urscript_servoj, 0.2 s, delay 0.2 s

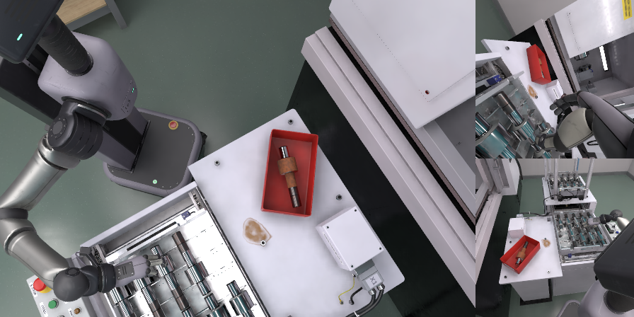R joints 118 129 83 117 -68 -67 -58, 326 -424 197, 38 -7 -92, 73 63 26, 46, tips 13 10 105, 20 68 105, 5 69 105, -8 34 55. Torso joints 686. Camera 518 -290 1120, -6 21 -98, 97 26 0
servoj([2.0608, 2.2570, 1.4490, 2.0465, -1.1809, -1.1621, -1.0071])
rq_move(110)
set_thumb([0.013, 0.010, 0.105])
set_index([0.020, 0.068, 0.105])
set_middle([0.005, 0.069, 0.105])
set_ring([-0.008, 0.034, 0.055])
set_torso([0.686])

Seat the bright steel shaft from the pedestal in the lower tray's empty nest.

halt
